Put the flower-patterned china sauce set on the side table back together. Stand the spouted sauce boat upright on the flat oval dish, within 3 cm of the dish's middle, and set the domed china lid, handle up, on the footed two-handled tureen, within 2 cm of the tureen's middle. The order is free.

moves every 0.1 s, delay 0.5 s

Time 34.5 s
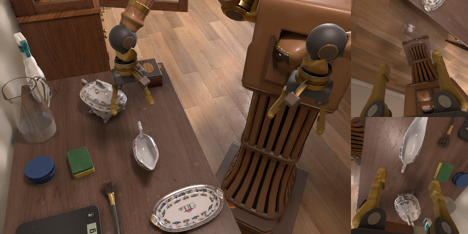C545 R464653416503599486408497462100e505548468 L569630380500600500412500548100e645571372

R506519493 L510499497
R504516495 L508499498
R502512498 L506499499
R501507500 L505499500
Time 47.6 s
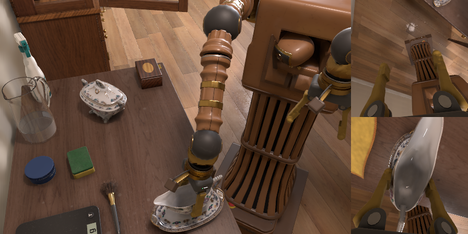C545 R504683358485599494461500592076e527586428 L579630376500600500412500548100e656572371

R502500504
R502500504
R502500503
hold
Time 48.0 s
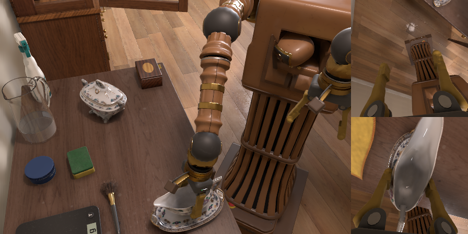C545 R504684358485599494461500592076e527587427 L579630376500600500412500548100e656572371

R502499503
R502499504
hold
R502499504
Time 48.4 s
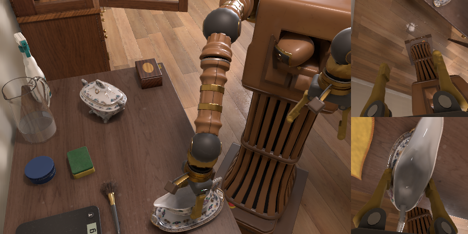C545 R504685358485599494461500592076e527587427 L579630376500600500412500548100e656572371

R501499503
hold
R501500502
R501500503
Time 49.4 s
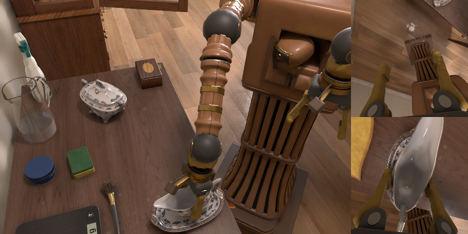C545 R504686358484599494462500592076e527588427 L579630376500600500412500548100e656572371

R502499503500500500514 L501499502
R502499503500500500506
hold
hold
R501498503500500500518
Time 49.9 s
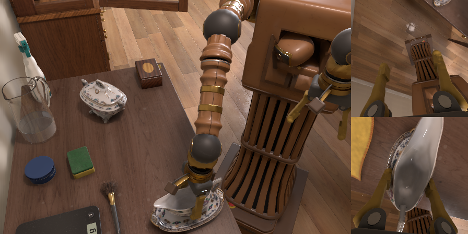C545 R504686358485599494461500592076e527588427 L579630375500600500412500548100e656572371

hold
hold
hold
hold
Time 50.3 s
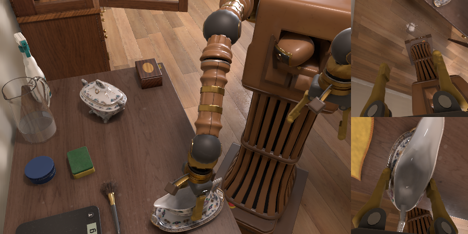C545 R504686358485599494462500592082e527588427 L579630376500600500412500548100e656572371

R502496504
R502493504
R503488504
R504483504
R505477505
R506472505
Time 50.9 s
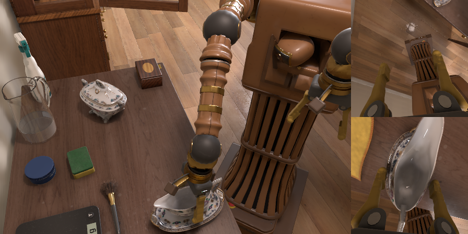C545 R504686358485599494462500592100e527589427 L579630376500600500412500548100e656572371

R507466506
R508462506
R508458508
R508455508
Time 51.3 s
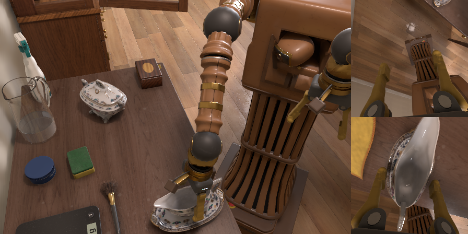C545 R504683358485599494462500592100e527586428 L579630375500600500412500548100e656572371

R508452509
R507452511
R507454515
R506457518
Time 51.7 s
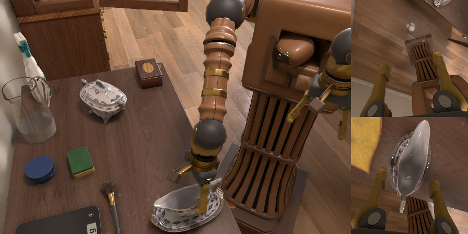C545 R506673359485599494462500592100e529578430 L579630375500600500412500548100e656572371

R505461522500500500500
R504465524
R503470526e494487512
R503475526e493490511
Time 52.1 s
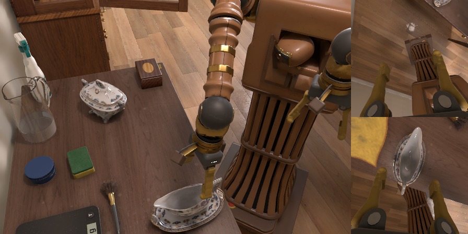C545 R508659361485599494462500592100e531567434 L579630375500600500412500548100e656572371

R503480524e493494507
R502485520e494499503
R502489515e494504499
R502493510
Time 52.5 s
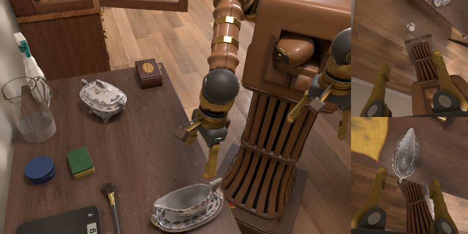C545 R510646367485599493461500592100e532556441 L579630375500600500412500548100e656572371

R501496506
R501497504
hold
hold
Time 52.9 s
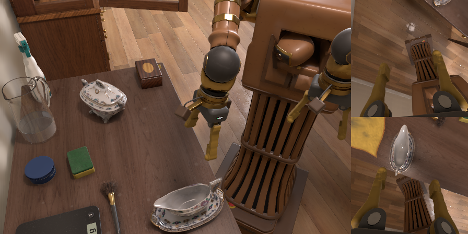C545 R510639374485599493462500592100e532548448 L579630376500600500412500548100e656572371

hold
hold
hold
hold
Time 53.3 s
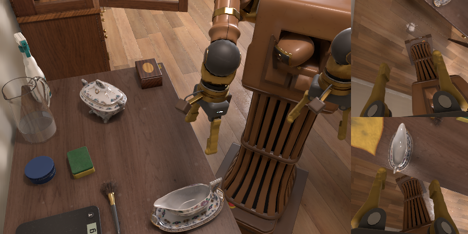C545 R510637376485599494462500592100e532546450 L579630376500600500412500548100e656572371

hold
hold
hold
hold
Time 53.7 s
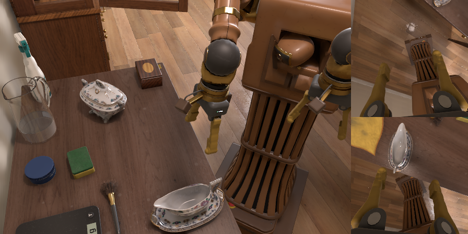C545 R510637376485599494462500592100e533546450 L579630376500600500412500548100e656572371

hold
hold
hold
hold
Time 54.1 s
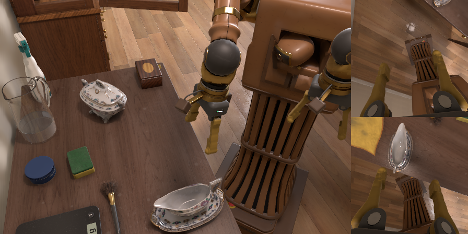C545 R510637376485599494462500592100e533546450 L579630376500600500412500548100e656572371

done
